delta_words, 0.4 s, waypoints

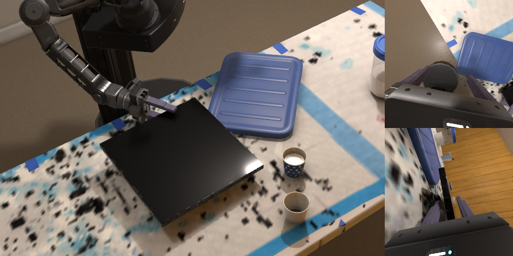R -164 1224 1256, 90 6 -43, 6 -100 -1, 47. L 127 1013 1680, 0 100 0, -23 0 -97, 110. Camera 1298, -6 71 70, 100 8 0

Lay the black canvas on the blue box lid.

R right 6 near 3 tipaway 0 open 10 L right 0 tipaway 0
